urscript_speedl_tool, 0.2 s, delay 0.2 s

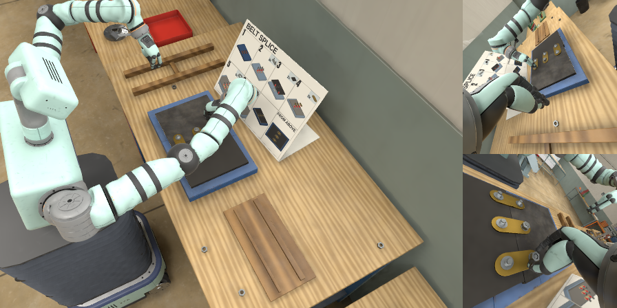R -57 977 789, 0 100 0, -92 0 40, 12, tips 13 22 104, 13 57 105, 6 37 63. L -276 884 966, -1 100 0, -78 -1 63, 0, tips 11 -41 102, 17 -35 103, 3 -39 104. Base. Camera 1887, 0 83 55, 100 0 0

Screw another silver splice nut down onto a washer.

speedl(in_tool([0.000, 0.000, 0.000, 0.00, 0.00, 0.00]), a=5) # right
rq_move(235) # right
set_thumb([0.000, 0.000, 0.000]) # right
set_index([0.000, -0.013, -0.002]) # right
set_middle([0.000, 0.000, 0.000]) # right
speedl(in_tool([0.000, 0.000, 0.000, 0.00, 0.00, 0.00]), a=5) # left
rq_move(255) # left
set_thumb([0.000, 0.000, 0.000]) # left
set_index([0.000, 0.000, 0.000]) # left
set_middle([0.000, 0.000, 0.000]) # left
set_base([0.000, 0.000, 0.00])
